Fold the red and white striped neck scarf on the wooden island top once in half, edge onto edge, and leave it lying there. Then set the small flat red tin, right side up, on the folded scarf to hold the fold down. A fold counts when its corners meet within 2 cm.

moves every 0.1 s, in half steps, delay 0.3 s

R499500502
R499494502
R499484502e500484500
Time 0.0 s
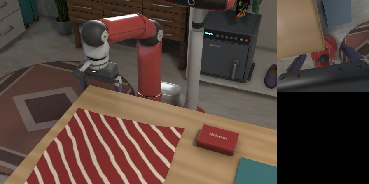C538 R464680475500600500408500540110e504658543

R500470500e500468500
R499456502e500458500
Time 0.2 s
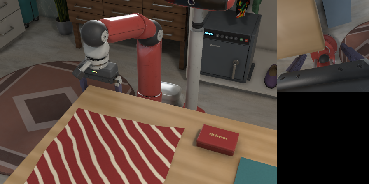C538 R464679475500600500408500540110e504658543

R499446502e498456496
R499448502e498456496
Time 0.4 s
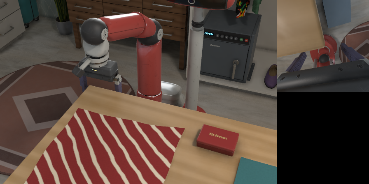C538 R464676475500600500408500540110e504655543

R500456500e500458497
R500460500e500460500
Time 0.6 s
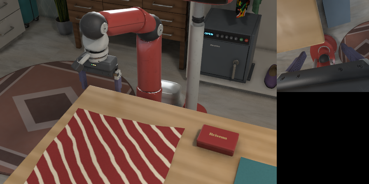C538 R464670475500600500408500540110e503650542

R499460502e500460500
R497460500e500460500
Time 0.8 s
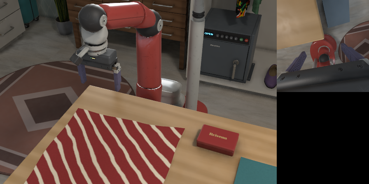C538 R464666475500600500408500540110e503646542

R499460502e500458500
R499460502e502458501
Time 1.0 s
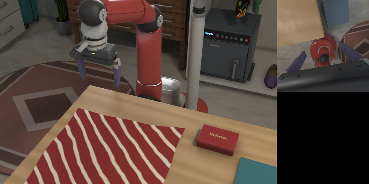C538 R464661475500600500408500540110e503641542

R499462502e500458503
R499472502e501460506
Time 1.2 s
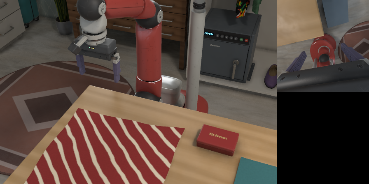C538 R464657475500600500408500540110e503637542

R499486502e502476504
hold
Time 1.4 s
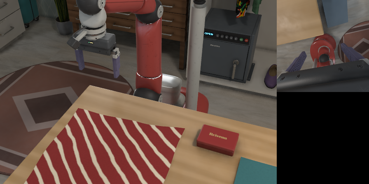C538 R464653475500600500408500540110e504632542

hold
hold
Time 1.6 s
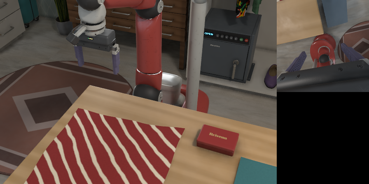C538 R464651475500600500408500540110e504629543

hold
R500482493493500503460
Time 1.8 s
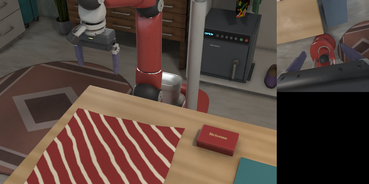C538 R464651475500600500408500540110e504629543

R503464478485498504460
R512452455478494507460
R521450432477490508460
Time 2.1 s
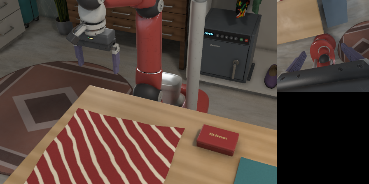C538 R464651475500600500408500540110e504629543

R527456416478488507460
R528466410481486506500
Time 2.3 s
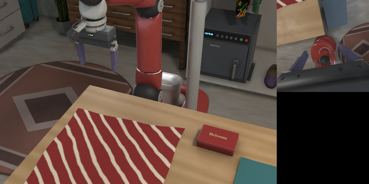C538 R464646472498600493408501539083e503629542

R528472410482486505500
R530474411483486503500
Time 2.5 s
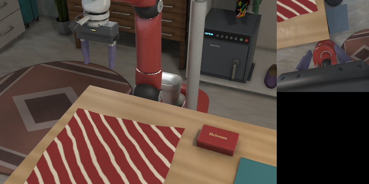C538 R467641464495599485406501535070e502629538

R527476419485486504500
R526478428487488505500
